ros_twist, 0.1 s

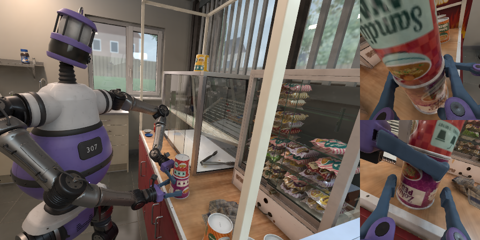R 472 245 848, 48 87 -5, 88 -48 0, 100. L 494 281 898, 94 -25 -24, -26 -97 0, 100. Camera 803 -479 1427, -40 88 -25, 90 43 8

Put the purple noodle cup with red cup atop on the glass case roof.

right_twist: {linear: {x: 0.002, y: 0.012, z: 0.005}, angular: {x: 0.00, y: 0.00, z: 0.00}}
right_gripper: {position: 0.100}
left_twist: {linear: {x: 0.000, y: 0.000, z: 0.000}, angular: {x: 0.00, y: 0.00, z: 0.00}}
left_gripper: {position: 0.100}
